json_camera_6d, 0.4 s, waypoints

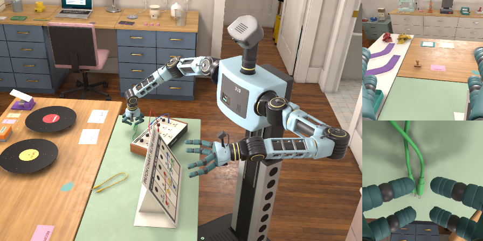R -284 17 2427, -3 68 73, -100 1 -5, 14, tips 19 -15 109, 19 15 109, -19 15 109, -19 -15 109. L 31 126 1367, -99 14 2, -6 -55 84, 112, tips 19 66 131, 19 -66 131, -19 -66 131, -19 66 131. Base. Camera 1374, 2 -84 -54
{"right": {"position": [-0.284, 0.017, 2.427], "rotation": [0.043, 0.733, -0.679, -0.999, 0.009, -0.053], "gripper": 0.014, "thumb": [0.019, -0.015, 0.109], "index": [0.019, 0.015, 0.109], "middle": [-0.019, 0.015, 0.109], "ring": [-0.019, -0.015, 0.109]}, "left": {"position": [0.031, 0.126, 1.367], "rotation": [-0.127, -0.826, -0.549, -0.056, -0.547, 0.835], "gripper": 0.112, "thumb": [0.019, 0.066, 0.131], "index": [0.019, -0.066, 0.131], "middle": [-0.019, -0.066, 0.131], "ring": [-0.019, 0.066, 0.131]}, "base": [0.000, 0.000, 0.000]}

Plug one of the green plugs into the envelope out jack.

{"right": {"position": [-0.284, 0.022, 2.430], "rotation": [0.043, 0.733, -0.679, -0.999, 0.009, -0.053], "gripper": 0.013, "thumb": [0.019, -0.015, 0.109], "index": [0.019, 0.015, 0.110], "middle": [-0.019, 0.015, 0.109], "ring": [-0.019, -0.015, 0.109]}, "left": {"position": [0.031, 0.131, 1.370], "rotation": [-0.127, -0.826, -0.550, -0.056, -0.547, 0.835], "gripper": 0.112, "thumb": [0.019, 0.066, 0.131], "index": [0.019, -0.066, 0.131], "middle": [-0.019, -0.066, 0.131], "ring": [-0.019, 0.066, 0.131]}, "base": [0.000, 0.000, 0.000]}
